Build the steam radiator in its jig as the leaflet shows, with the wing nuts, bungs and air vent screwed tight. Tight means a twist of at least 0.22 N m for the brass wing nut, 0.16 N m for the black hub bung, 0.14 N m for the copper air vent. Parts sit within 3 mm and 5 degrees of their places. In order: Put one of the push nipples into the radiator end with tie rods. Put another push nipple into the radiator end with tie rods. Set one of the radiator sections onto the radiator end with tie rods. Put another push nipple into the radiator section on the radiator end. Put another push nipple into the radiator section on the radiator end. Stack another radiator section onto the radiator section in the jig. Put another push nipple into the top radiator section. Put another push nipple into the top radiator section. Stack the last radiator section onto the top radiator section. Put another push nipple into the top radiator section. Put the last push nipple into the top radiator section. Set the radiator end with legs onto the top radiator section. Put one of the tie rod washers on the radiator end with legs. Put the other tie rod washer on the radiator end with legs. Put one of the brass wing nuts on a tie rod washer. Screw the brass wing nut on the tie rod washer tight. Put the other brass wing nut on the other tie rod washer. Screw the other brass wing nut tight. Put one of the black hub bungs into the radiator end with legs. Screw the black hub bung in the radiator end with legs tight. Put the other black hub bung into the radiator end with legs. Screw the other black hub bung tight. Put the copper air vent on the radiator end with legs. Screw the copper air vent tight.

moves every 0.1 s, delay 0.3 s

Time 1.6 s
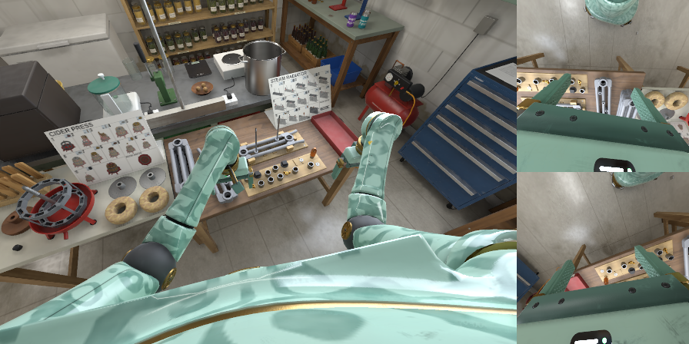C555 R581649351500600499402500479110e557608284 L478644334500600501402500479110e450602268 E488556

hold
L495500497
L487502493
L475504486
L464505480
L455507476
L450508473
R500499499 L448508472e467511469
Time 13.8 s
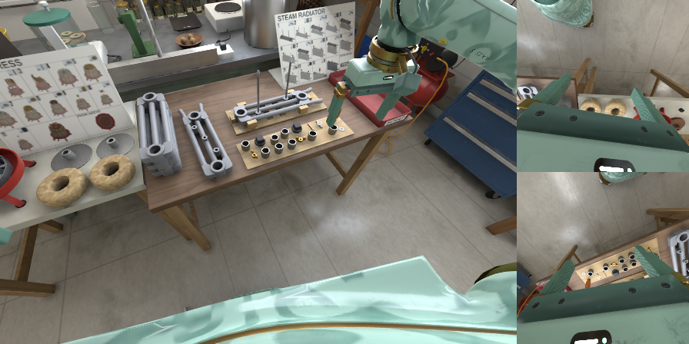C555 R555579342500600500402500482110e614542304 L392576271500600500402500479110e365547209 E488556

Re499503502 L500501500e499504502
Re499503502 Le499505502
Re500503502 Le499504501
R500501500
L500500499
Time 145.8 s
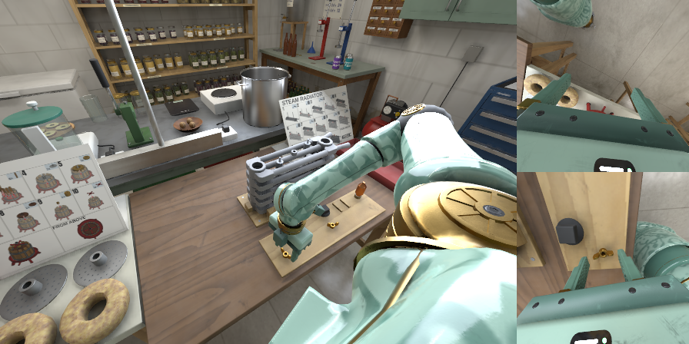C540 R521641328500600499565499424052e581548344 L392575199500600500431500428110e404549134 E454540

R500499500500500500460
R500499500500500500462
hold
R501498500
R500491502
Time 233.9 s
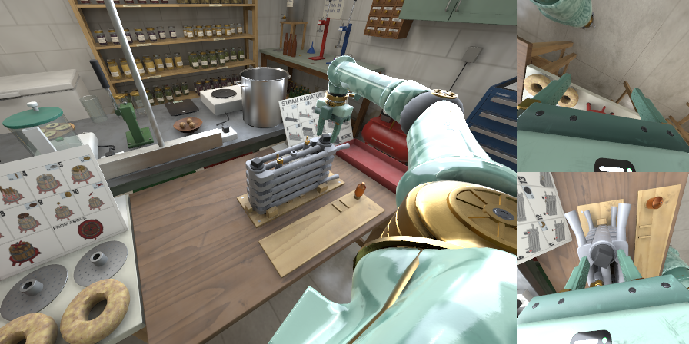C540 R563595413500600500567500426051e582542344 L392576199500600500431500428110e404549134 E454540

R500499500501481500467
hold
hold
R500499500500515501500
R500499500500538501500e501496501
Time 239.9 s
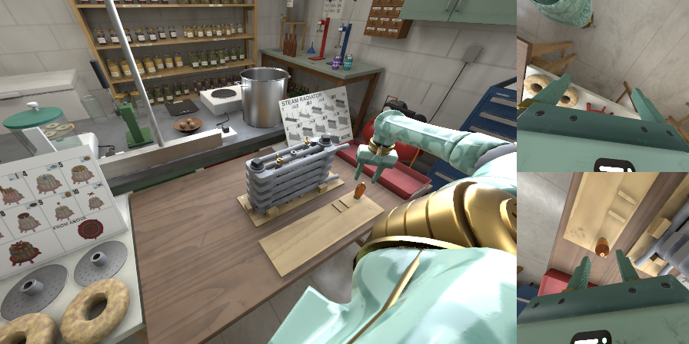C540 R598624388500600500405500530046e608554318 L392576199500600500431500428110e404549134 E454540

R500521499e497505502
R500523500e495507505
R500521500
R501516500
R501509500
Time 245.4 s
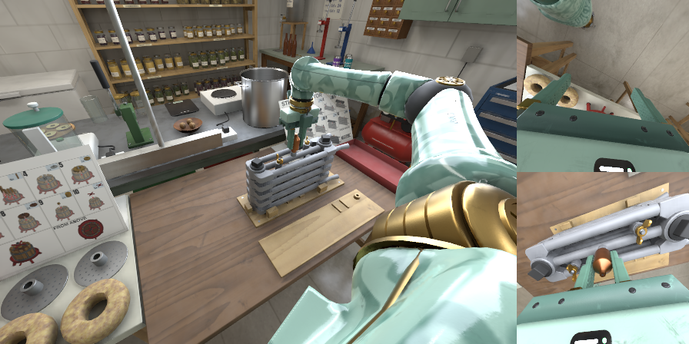C540 R531593395500600500592500539029e582536344 L392576199500600500431500428110e404549134 E454540

R500501500499557500500
R501501500499556500500
R501501500499556500500
R501501500499557500500
R501501500499557500500
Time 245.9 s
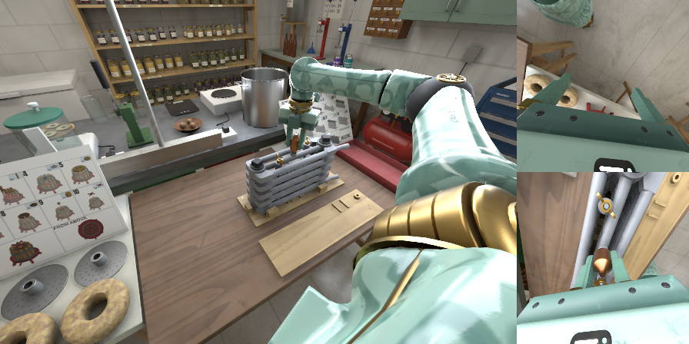C540 R531593395500600500582500443029e582535344 L392576199500600500431500428110e404549134 E454540

R501501500499556500500
R501501500499556500500
R501501499499556500500
R501501499499556500500
R501501499499557500500
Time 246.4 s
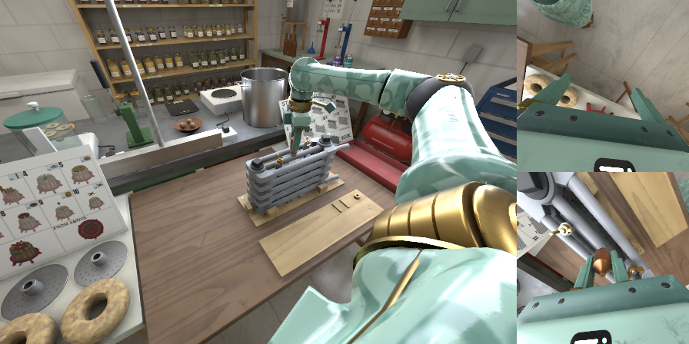C540 R531593396500600501492501400029e582535344 L392576199500600500431500428110e404549134 E454540

R501500499499557500500
R501500499499556500500
R501499498499555501500
R501498498499555501500
R501498498499556501500
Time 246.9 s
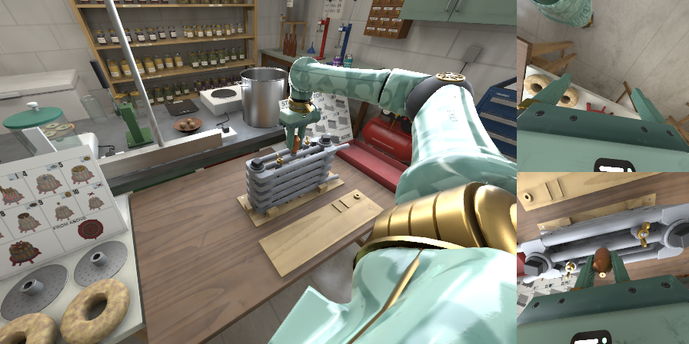C540 R531593396501600501409501458029e581535344 L392576199500600500431500428110e404549134 E454540

R500497498499556501500
R500497498499556501500
R500496498499553501500
R500496498499533501500
hold
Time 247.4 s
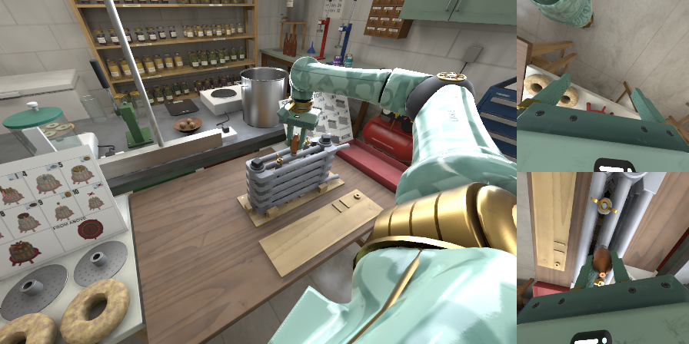C540 R531593396501600501418500558029e582534343 L392576199500600500431500428110e404549133 E454540

hold
hold
R500499499500500500500
hold
hold
hold
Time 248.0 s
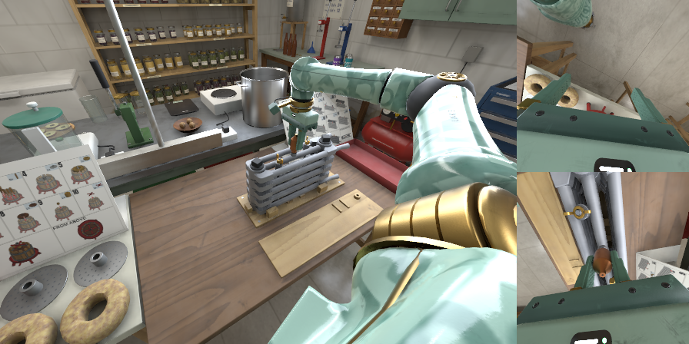C540 R531593395501600500447500585029e582534343 L392576199500600500431500428110e404549133 E454540

R500499499500500500515
hold
hold
hold
R501499500500491500500
R500498499500468501500
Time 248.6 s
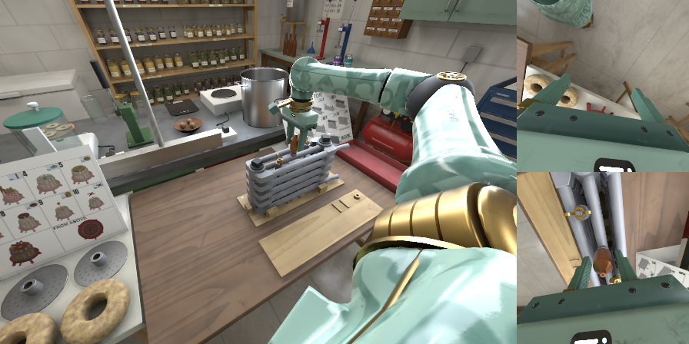C540 R531592396501600500447500585044e582534344 L392576199500600500431500428110e404549134 E454540

R500498499500449501500
R500499500500442500500
R500500500500441500500
R500500500500441500500
R501500500500441500500
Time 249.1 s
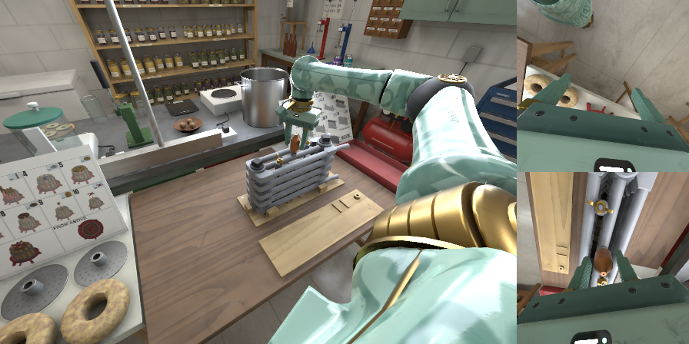C540 R531592395500600500411500546044e582535343 L392576199500600500431500428110e404549134 E454540

R500500500500440500500e500500501
R500500500501441500500
R500500499501440501500
R501500499500440500500
R500499500500441500500
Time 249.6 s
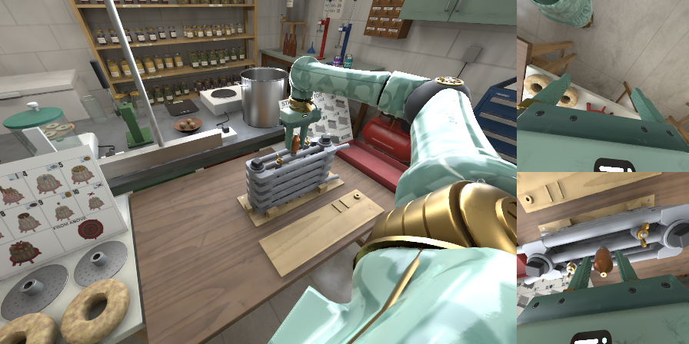C540 R531592395500600500420500441044e582536344 L392576199500600500431500428110e404549134 E454540

R500500500500440500500e500498501
R500500500501441500500
R500499500501441501500
R501500499500441500500
R500500500500440500500
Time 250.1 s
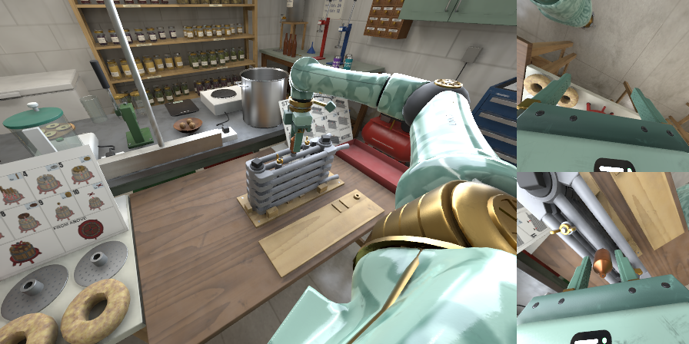C540 R531593395500600500519500402044e582537344 L392577199500600500431500428110e404549134 E454540

R500500500501440500500
R500500500501441501500
R500500499500441501500
R500500500500441500500
R500500500501441500500e501499500
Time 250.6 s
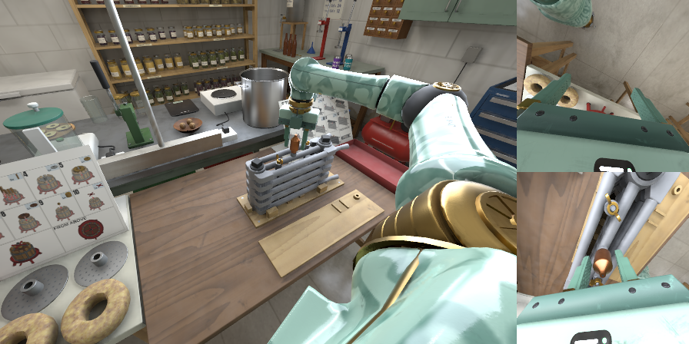C540 R531593395500600500596500473044e582538344 L392577199500600500431500428110e404549134 E454540

R500500500501449500460
R500499499500473501460
R500499499500492500462
hold
R500499499500509501500
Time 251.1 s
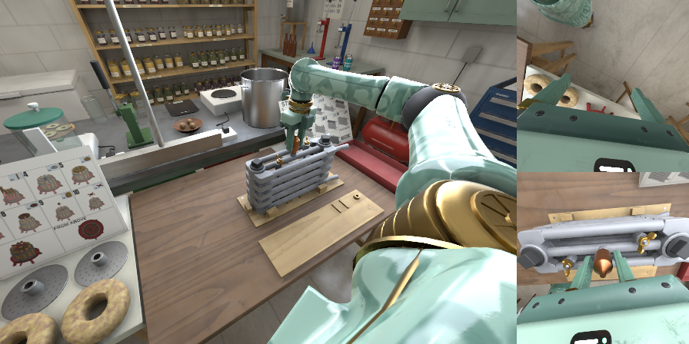C540 R531593396500600500575500567029e582539344 L392577200500600500431500428110e404549134 E454540

R500499500499532500500
R500499500499552500500
R500499500500559500500
R500499500500559500500
R500499500500559500500e500496500 Le499500500
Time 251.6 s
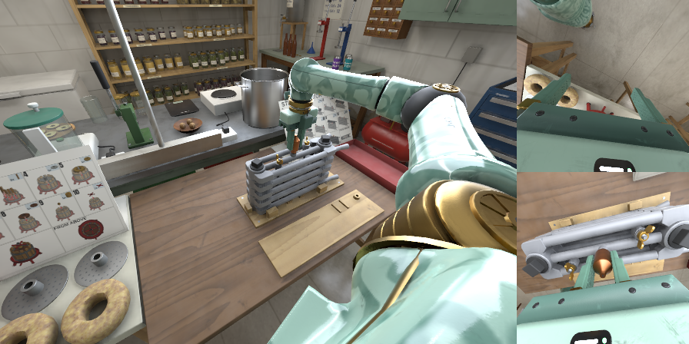C540 R531593396500600500591500543029e582539344 L392577200500600500431500428110e404549134 E454540

R501499500499559500500
R501499500499560500500
R501499500500559500500
R501499500500559500500
R501499500499559500500
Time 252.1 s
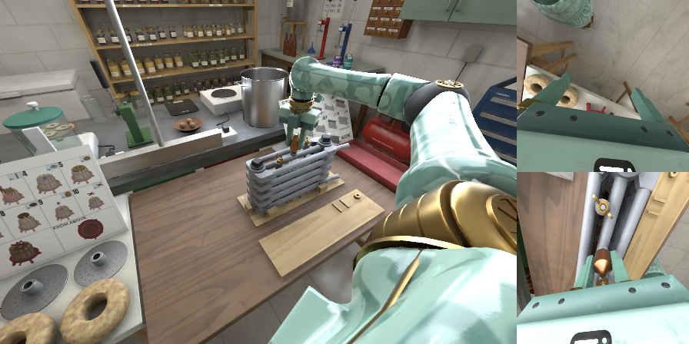C540 R531593395500600500578500437029e582537344 L392576199500600500431500428110e404549133 E454540

R501499500499559500500e500496501
R501499500499560500500
R501499500499560500500
R501499500499560500500
R501499500499559500500
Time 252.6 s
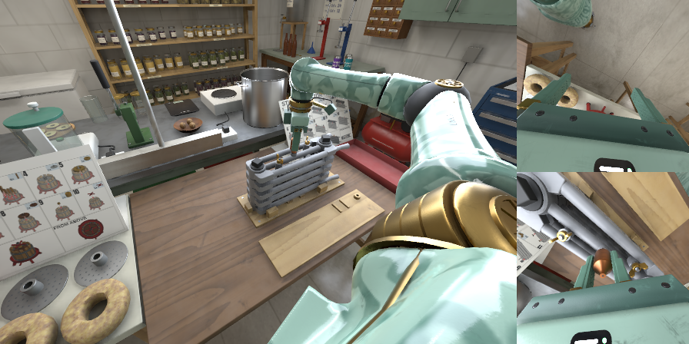C540 R531593396500600501479501402029e582537344 L392576199500600500431500428110e404549134 E454540

R501500500499560500500
R501500500499560500500e499495500 Le499500500
R501500500499560500500
R501499500499559500500
R501500500499560501500
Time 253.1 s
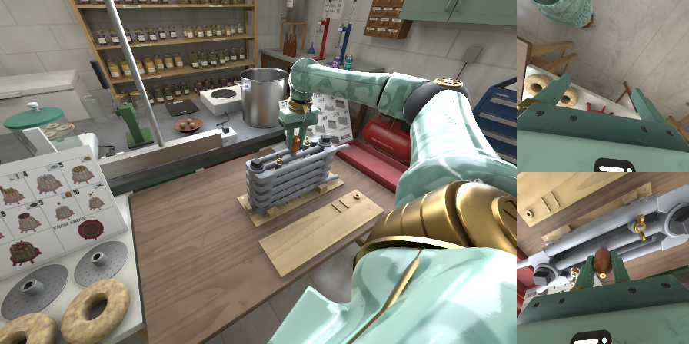C540 R531593396501600501403501477029e582537344 L392576199500600500431500428110e404549134 E454540

R500500500499559500500
R500500500499550500500
R501499500499527500500
R501499500500508500500
hold
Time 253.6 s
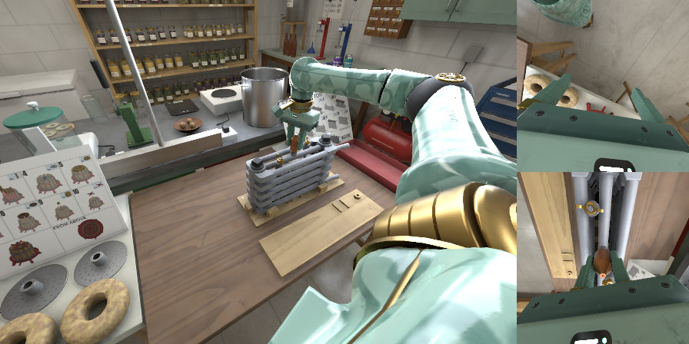C540 R531593396500600500435500576029e582535344 L392576199500600500431500428110e404548133 E454540

hold
R500499500500500500515
hold
hold
hold
R500500499500490500500
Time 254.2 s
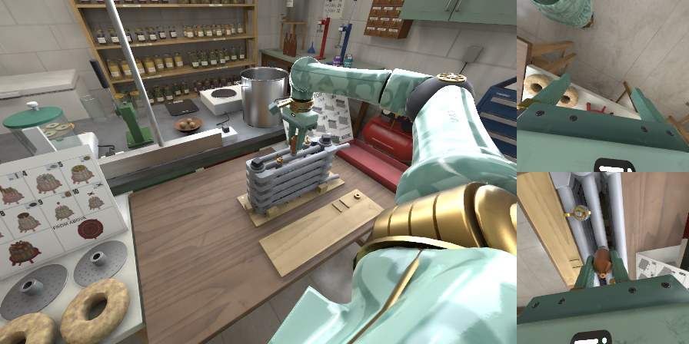C540 R531592395500600500447500585034e582535343 L392576199500600500431500428110e404548133 E454540

R501500499500468500500
R501500500500449501500e500500500
R500500500500441501500
R500500500500441500500
R501500499500441500500
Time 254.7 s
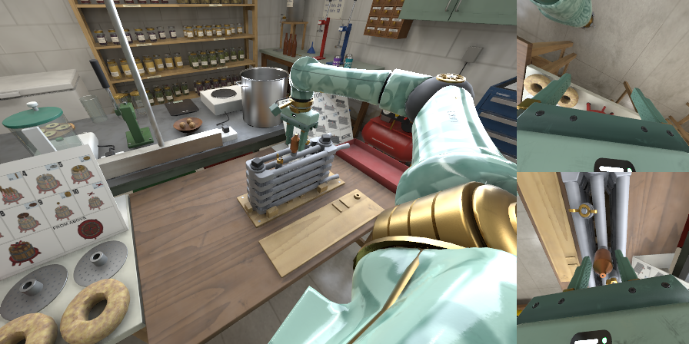C540 R531592395500600500430500572044e582535343 L392576199500600500431500428110e404548133 E454540

R500499500500441500500
R500499500501441500500
R500499500501440500500
R500500499500441500500e500500501
R500500499500440500500
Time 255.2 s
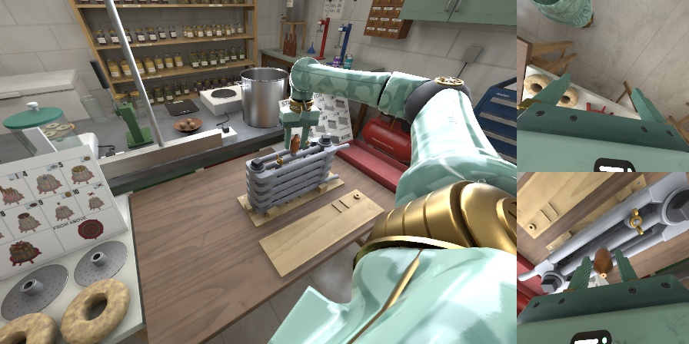C540 R531593395500600500405500470044e582536344 L392576199500600500431500428110e404549133 E454540

R500499500500440501500
R501500500500441500500
R501500500501441500500
R500500500501441501500e502499500
R500499499500441501500
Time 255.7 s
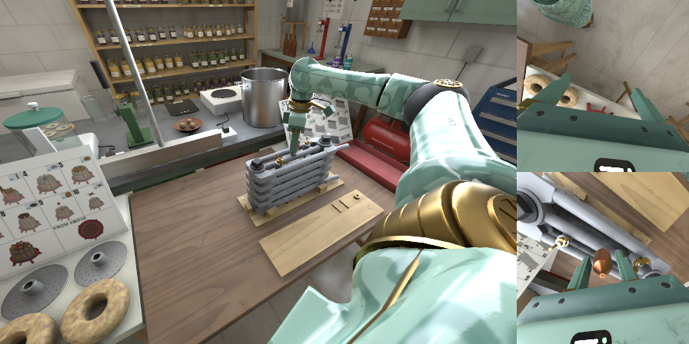C540 R531593395500600500486500401044e582537344 L392576199500600500431500428110e404549133 E454540

R500499499500441500500
R500500500501440500500
R500500500501440500500
R501499500501441500500
R500499500500441501500
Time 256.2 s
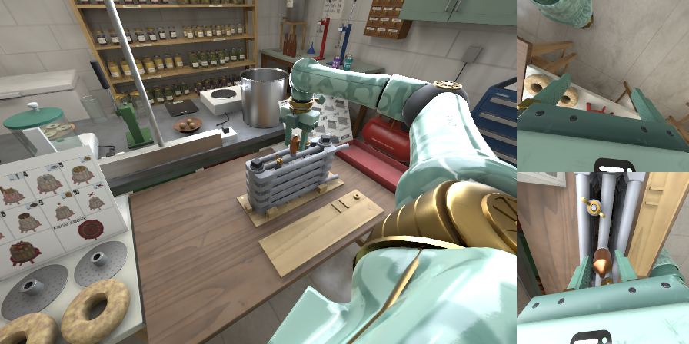C540 R531593395500600500582500443044e582538344 L392577199500600500431500428110e404549133 E454540

R500500499500440501500
R500500499500450500460e501499500
R500499500500472500460
R500499500500491500471
hold
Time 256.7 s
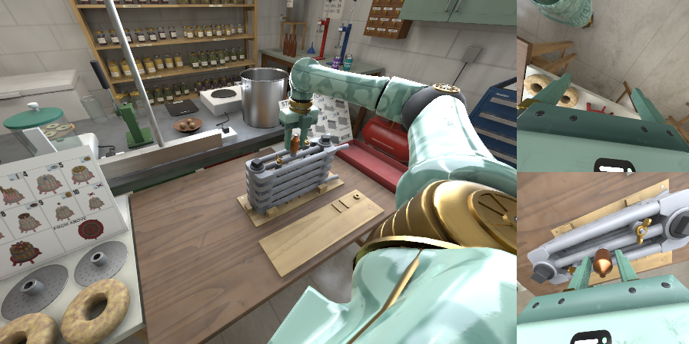C540 R531593395500600500587500549044e582539344 L392577199500600500431500428110e404549133 E454540

R500499500500510500500
R500499500500533500500
R500499500500552500500
R500499500500558500500
R500499500500559500500
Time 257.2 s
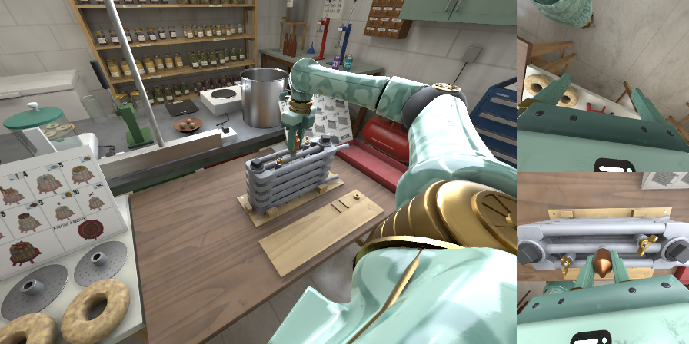C540 R531593395500600500576500565029e582539344 L392577199500600500431500428110e404549133 E454540

R500499501500559500500e500496501
R500499501500560500500 Le499503501
R501499501499559500500
R501499500499559500500e501497501
R501499500500560500500
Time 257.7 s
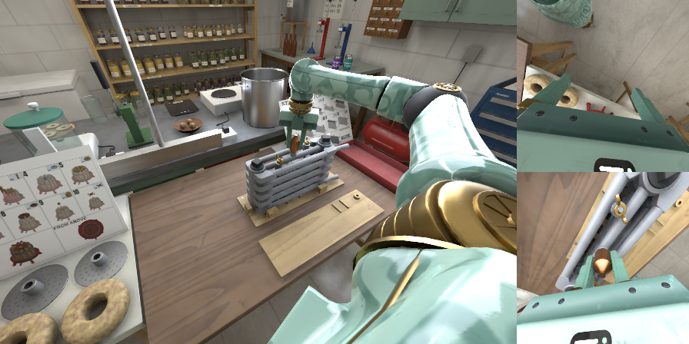C540 R531593395500600500594500466029e582539344 L392577200500600500431500428110e404549133 E454540

R501499500499560500500
R501499500499559500500
R501499500499559500500
R501499500499560500500
R501499499499559500500e500496501
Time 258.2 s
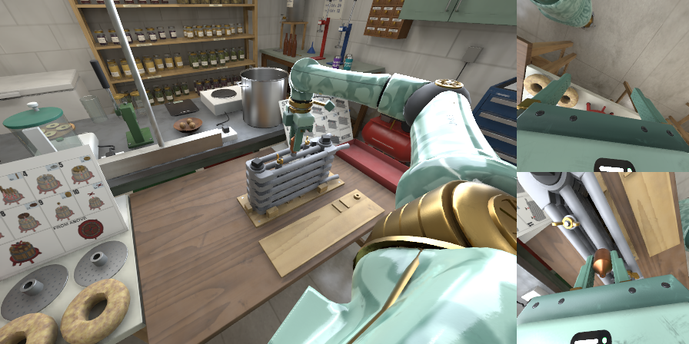C540 R531593395500600501511501401029e582537344 L392576199500600500431500428110e404549133 E454540

R501499499499560500500
R501499499499559500500
R501499499499559500500
R501499499499560500500
R500499499499559501500e499495500 Le499500500
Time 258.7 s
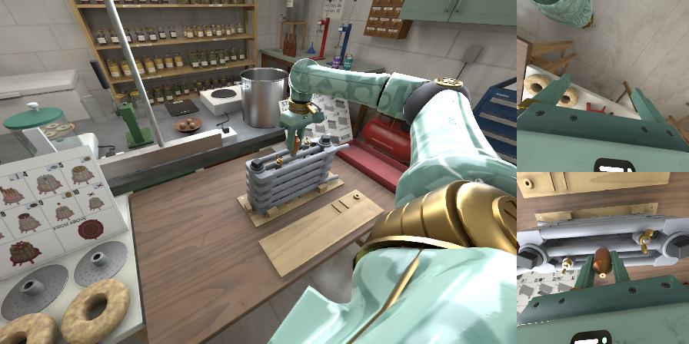C540 R531594396500600501416501446029e582537344 L392577199500600500431500428110e404549133 E454540

R500499499499560501500
R500499499499559501500
R500499499499550501500
R500499499499528501500
hold
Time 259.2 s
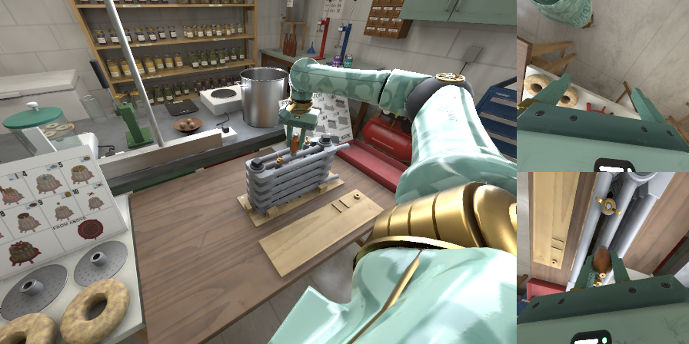C540 R531593396501600501414500552029e582535344 L392576199500600500431500428110e404549133 E454540

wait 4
R499498499
hold
hold
R499498499499500501515
hold
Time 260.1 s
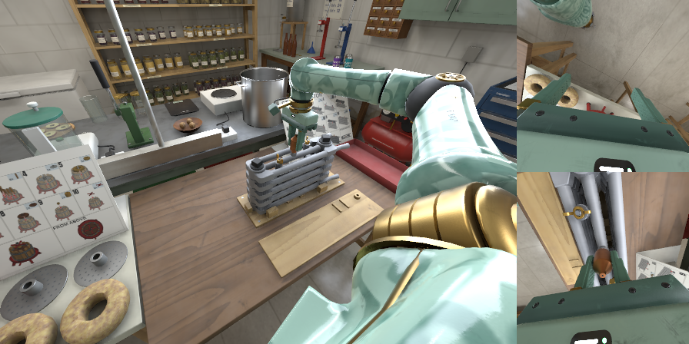C540 R531593395501600500447500585029e582535343 L392576199500600500431500428110e404549133 E454540

hold
hold
R501500499500491500500
R501500499500469500500
R500500500500449500500
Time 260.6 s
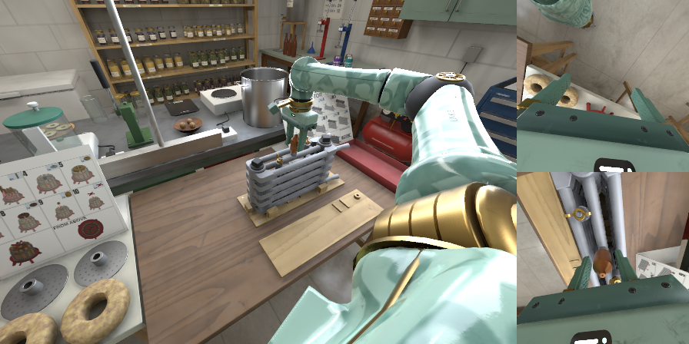C540 R531593395500600500447500585044e581534344 L392576199500600500431500428110e404549133 E454540

R500500500500442500500
R500500500501441501500
R501500499501440501500e501501500
R501500499500440500500
R500500500500441500500
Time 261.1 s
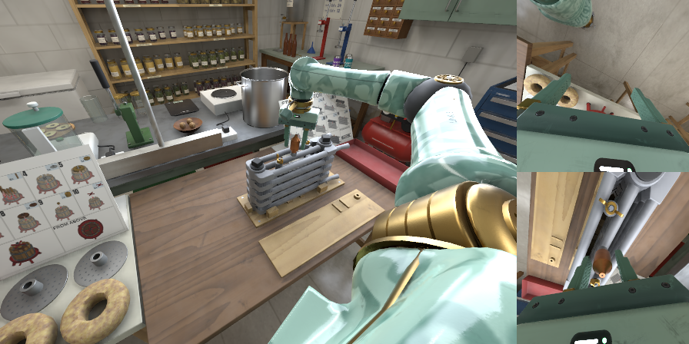C540 R531593395500600500403500526044e581535344 L392576199500600500431500428110e404549133 E454540

R500500500500441500500
R501500500501441500500
R501499500501441500500
R500499499500441500500e501499501
R500500499500441500500
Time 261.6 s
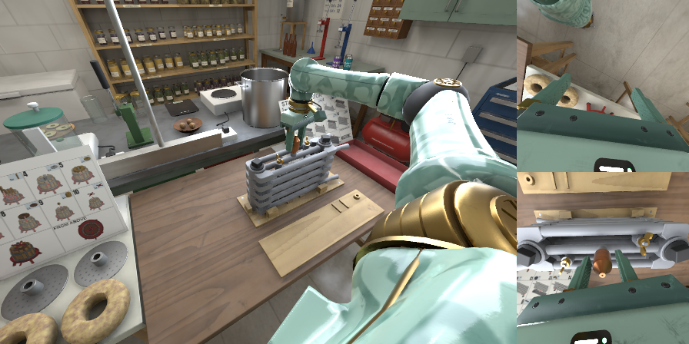C540 R531593395500600500434500425044e582537344 L392577199500600500431500428110e404549133 E454540

R500500500501441501500
R500500500501441501500
R500499500500441500500
R500499500500440500500
R500500500501441500500
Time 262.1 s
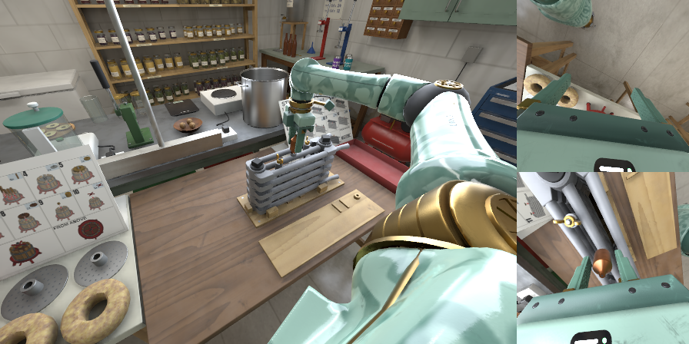C540 R531593395500600500537500407044e582538344 L392576199500600500431500428110e404549133 E454540

R501500500501441500500e502498500
R501499499500441500500
R500499499500441501500
R500500500500441501500
R500500500501450500460
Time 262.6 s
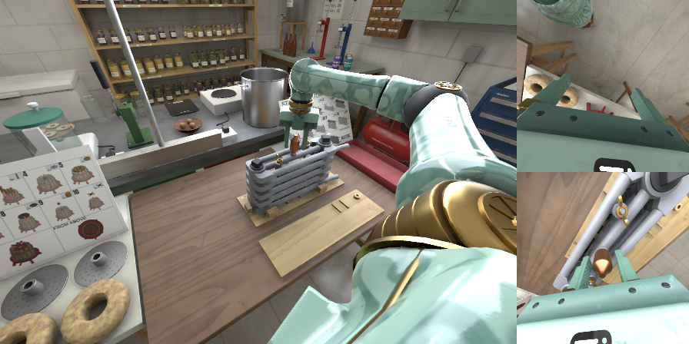C540 R531593395500600500600500492044e582538344 L392576199500600500431500428110e404549133 E454540

R500500500501473500460
R500500499500493500490
R500500499500499500490
R500500499500509500490
R500500499499533500500
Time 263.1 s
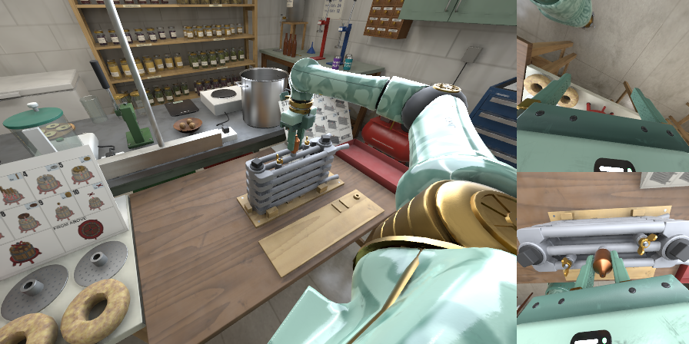C540 R531593395500600500575500566029e582539344 L392577199500600500431500428110e404549133 E454540

R500500499499552500500
R500500499500558500500
R500500499499559500500e500496500 Le499500500
R500500499499560500500
R500500499499560500500
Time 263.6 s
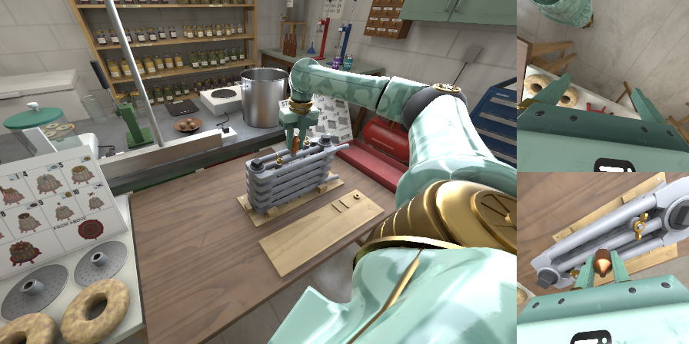C540 R531593395500600500598500518028e582539344 L392577199500600500431500428110e404549133 E454540

R500500499499559500500
R500500499499559500500
R500500499499559500500
R500500499499559500500
R500500499499560501500e501496501
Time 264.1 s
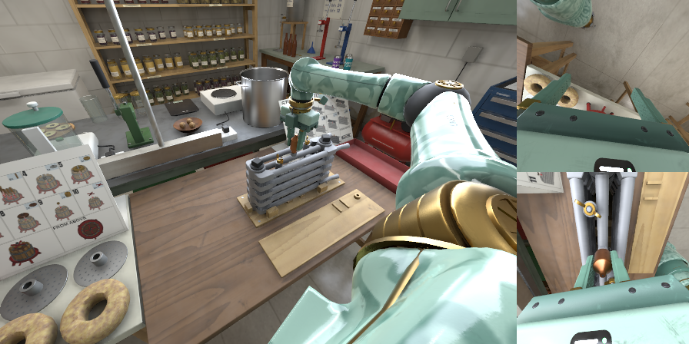C540 R531593395500600501559500419028e582537343 L392576199500600500431500428110e404548133 E454540

R500500499499559501500
R500500499499560500500
R500500499499560500500
R500500499499559501500
R500500499499559501500
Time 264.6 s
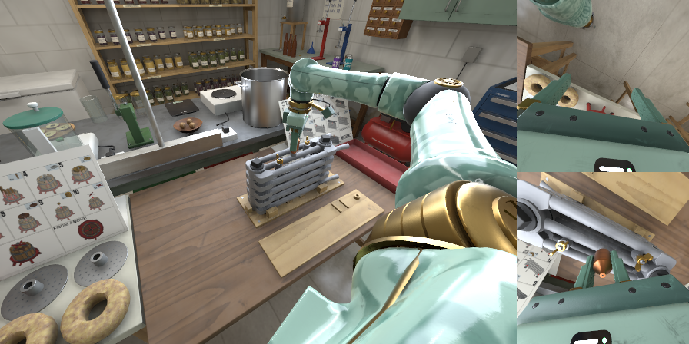C540 R531593396501600501454501411028e582537344 L392576199500600500431500428110e404548133 E454540

R500500499499560500500e500496500
R500500499499560500500 Le499503502
R500500499499560501500
R500500499499559500500e500497499 Le499502501
R500500499499560500500
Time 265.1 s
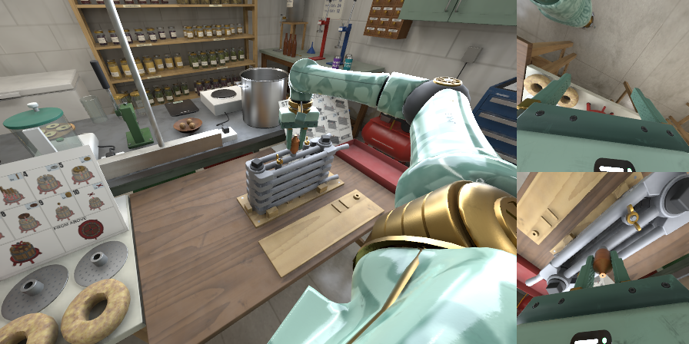C540 R531594396501600500400501502028e581537344 L392577200500600500431500428110e404549133 E454540

R500500499500550500500
R500500499500528500500
hold
R501500500500495500500
hold
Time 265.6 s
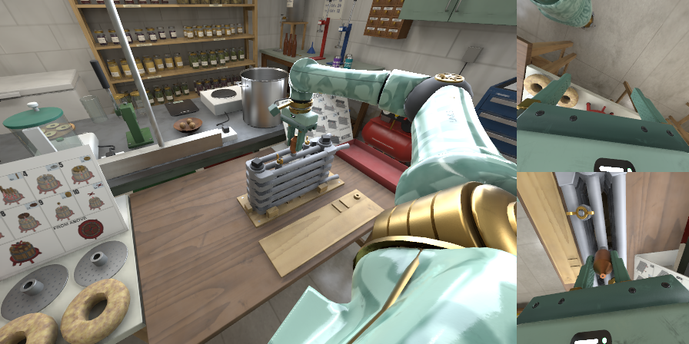C540 R531593395500600500446500584029e582535344 L392576199500600500431500428110e404549134 E454540

hold
hold
hold
R501500500500509499500
R501500500500517499500
R501500500500514499500
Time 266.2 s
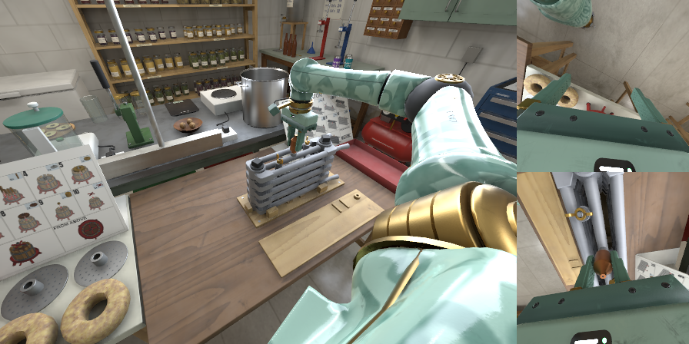C540 R531593395500600500445500583028e582535344 L392576199500600500431500428110e404549134 E454540

hold
hold
R501500499499501500515
hold
R500499499500501500500
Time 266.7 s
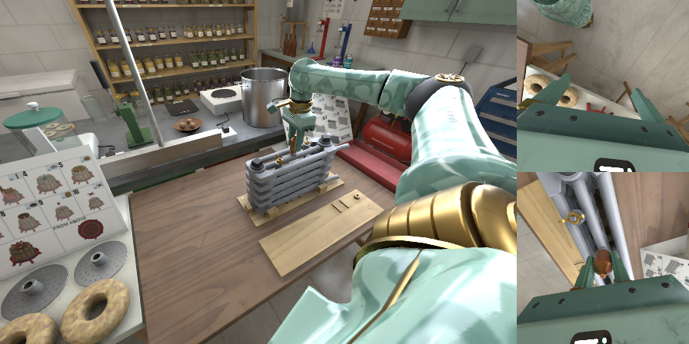C540 R531593395501600500459500591029e581535344 L392576199500600500431500428110e404549134 E454540

hold
R500498500
R500490500
R500480500
R500470499
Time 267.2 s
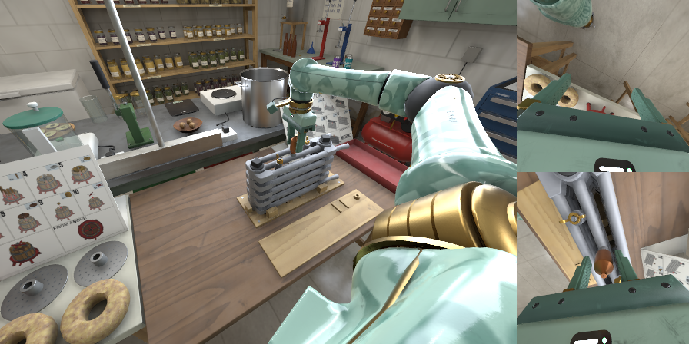C540 R531593395500600500460500591044e582535344 L392576199500600500431500428110e404549134 E454540

R501464497500498500536
R501468489500493500500
R502477479500488499500
R503485464500480499500
R504491452499473500500
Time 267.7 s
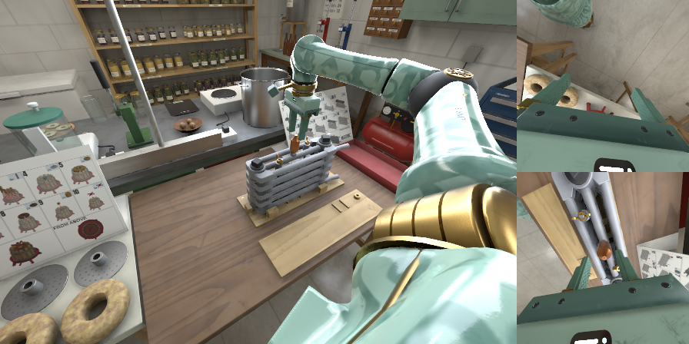C540 R531579394500600500458500591061e582533343 L392576199500600500431500428110e404549134 E454540

R504493446499470500500
R504494447499470500500
R503495453499473500500
R503496461499478499500
R502497471499484499500
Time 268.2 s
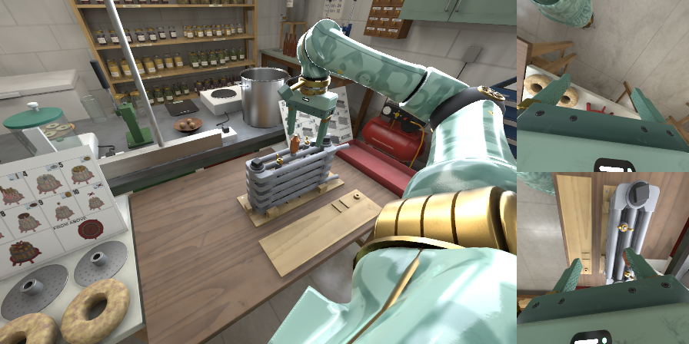C540 R532572372500600501423499564080e591538338 L392576199500600500431500428110e404549134 E454540

R501498480499489500500
R501500489498494500500
hold
R500500499
hold
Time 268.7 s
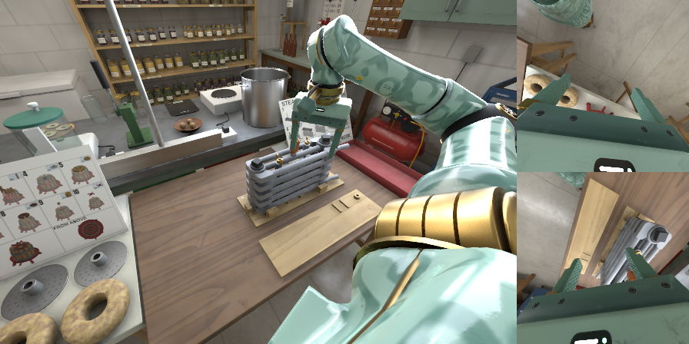C540 R533571356500600501407499537080e597543333 L392576199500600500431500428110e404549134 E454540

hold
hold
hold
hold
hold
